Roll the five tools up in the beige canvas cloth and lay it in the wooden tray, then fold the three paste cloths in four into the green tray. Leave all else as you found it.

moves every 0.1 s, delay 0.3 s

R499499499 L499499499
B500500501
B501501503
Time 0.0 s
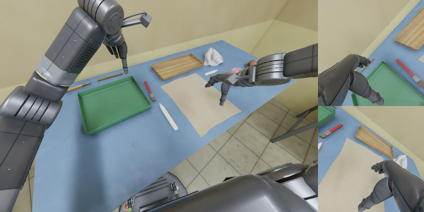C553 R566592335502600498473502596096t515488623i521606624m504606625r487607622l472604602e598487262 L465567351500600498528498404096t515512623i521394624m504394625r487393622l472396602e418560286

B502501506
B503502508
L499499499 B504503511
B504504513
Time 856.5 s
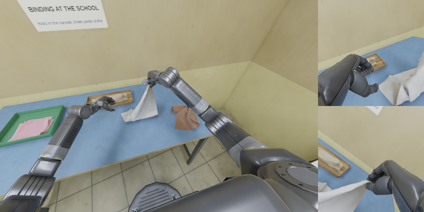C546 R485596386478593531462463585000t514539625i521553626m504552627r488547621l473549610e566599312 L424633369542585531519525405036t515479625i521428625m504428625r487427622l472425609e397609254

R497467495503494503500 L499492493502502495500
R498467495503494503500 L499492493503502495500
R497467496503494502500 L499491494503502495500
R497468496504494502500 L499492494503502495500
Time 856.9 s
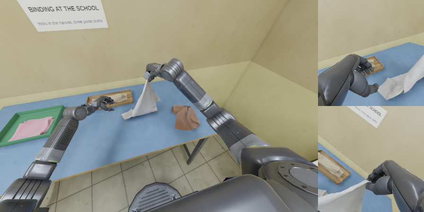C546 R484584384473590534456457579000t514539625i521553626m504552627r488547621l473549610e566595314 L423629367550581533518527405036t515479625i521428625m504428625r487427622l472425609e395609252

R497467496504494502500 L499492495502502495500
R497467496503494503500 L499492494502502495500
R498466496503494503500 L499491494503502494500
R497467496503494502500 L499492494503502494500
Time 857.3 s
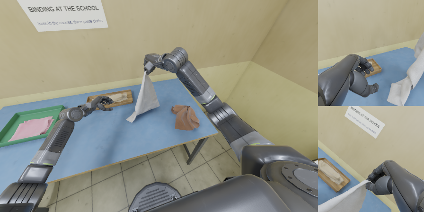C546 R482571383468588535451453573000t514539625i521553626m504552627r488547621l473549610e566590317 L423626365556576534518529406036t515479625i521428625m504428625r487427622l472425609e394609249

R498471497503495502500 L499493495503502495500
R499475498503496502500 L499493496502502496500
R499481498502497502500 L500495496
R499486497501497501500 L501496497501501498500
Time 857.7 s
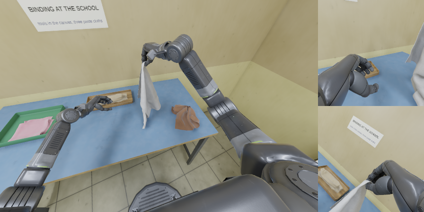C546 R480558382462585536447448567000t514539625i521553626m504552627r488547621l473549610e564584320 L423623364562570535517531407036t515479625i521428625m504428625r487427622l472425609e393610247

hold
hold
R501499499
hold
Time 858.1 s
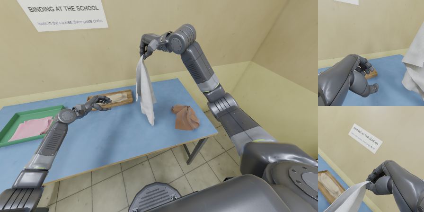C546 R479552381459584536445446563000t514539625i521553626m504552627r488547621l473549610e564581321 L423622363565567535517532407036t515479625i521428625m504428625r487427622l472425609e393610247

hold
hold
hold
hold
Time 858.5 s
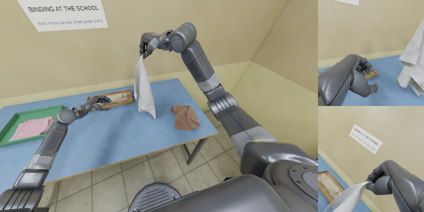C546 R479552381459584536445446563000t514539625i521553626m504552627r488547621l473549610e564581321 L423622363565567535517532407036t515479625i521428625m504428625r487427622l472425609e393610247

hold
hold
hold
hold
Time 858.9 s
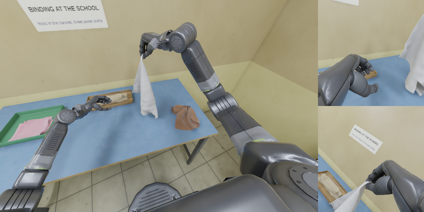C546 R479552381459584536445446563000t514539625i521553626m504552627r488547621l473549610e564581321 L423622363565567535517532407036t515479625i521428625m504428625r487427622l472425609e393610247

hold
hold
hold
hold
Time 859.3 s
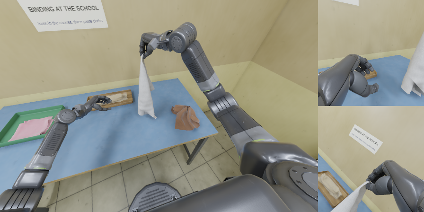C546 R479552381459584536445446563000t514539625i521553626m504552627r488547621l473549610e564581321 L423622363565567535517532407036t515479625i521428625m504428625r487427622l472425609e393610247

hold
hold
hold
hold
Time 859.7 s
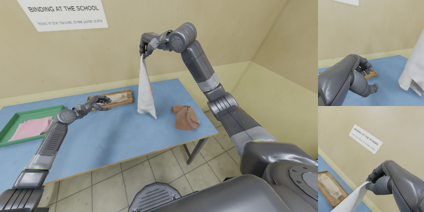C546 R479552381459584536445446563000t514539625i521553626m504552627r488547621l473549610e564581321 L423622363565567535517532407036t515479625i521428625m504428625r487427622l472425609e393610247

hold
hold
hold
hold
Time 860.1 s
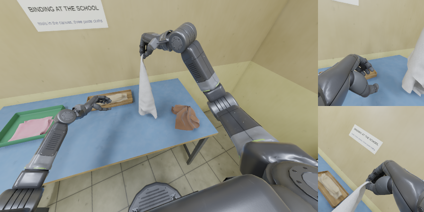C546 R479552381459584536445446563000t514539625i521553626m504552627r488547621l473549610e564581321 L423622363565567535517532407036t515479625i521428625m504428625r487427622l472425609e393610247

hold
hold
hold
hold
